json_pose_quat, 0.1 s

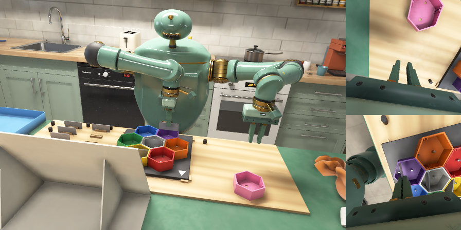R 423 41 95, 0 0 -100, 100 1 0, 2. L 513 358 116, 0 0 -100, 1 -100 0, 18. Base. Camera 1271 144 531, -90 -9 -42, -13 99 6
{"right": {"position": [0.423, 0.041, 0.095], "rotation": [0.000, 0.703, 0.712, 0.001], "gripper": 0.002}, "left": {"position": [0.513, 0.358, 0.116], "rotation": [0.002, -1.000, -0.006, -0.001], "gripper": 0.018}, "base": [0.000, 0.000, 0.000]}

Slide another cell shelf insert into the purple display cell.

{"right": {"position": [0.424, 0.041, 0.093], "gripper": 0.000}}
